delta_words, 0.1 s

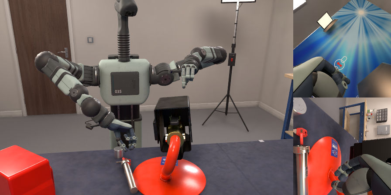R -69 437 778, 31 84 -45, 82 0 58, 9, tips 13 29 105, 20 50 106, 5 51 105, -9 34 55. L 135 213 822, -16 71 -69, 16 71 69, 0, tips 17 -37 68, 14 -40 105, 5 -37 62, -9 -34 56. Camera 565, 0 30 95, 100 0 0

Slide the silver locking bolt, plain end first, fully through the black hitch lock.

R left 3 down 16 away 2 tipaway 3 cw 5 tipright 1 open 21t500488500i500512500m500511500r500500500 L right 0t501500500i500500500m500500500r500500500
